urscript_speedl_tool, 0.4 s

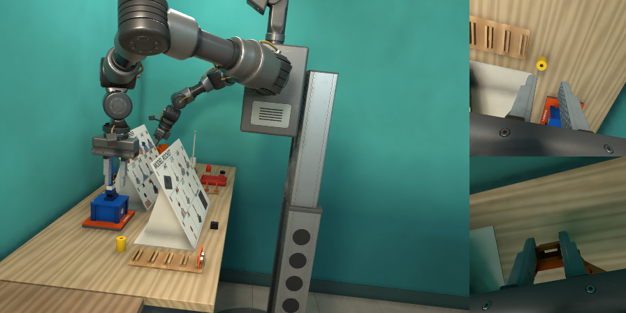R -388 422 1821, -42 91 1, 4 0 100, 29. L -294 317 926, 0 100 0, -100 0 4, 28. Base. Camera 546, 2 23 97, 99 -10 0

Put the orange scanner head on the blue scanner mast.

speedl(in_tool([0.011, -0.001, -0.025, 0.00, 0.00, 0.00]), a=5) # right
rq_move(252) # right
speedl(in_tool([0.000, 0.000, 0.000, 0.00, 0.00, 0.00]), a=5) # left
rq_move(189) # left
set_base([0.000, 0.000, 0.000])
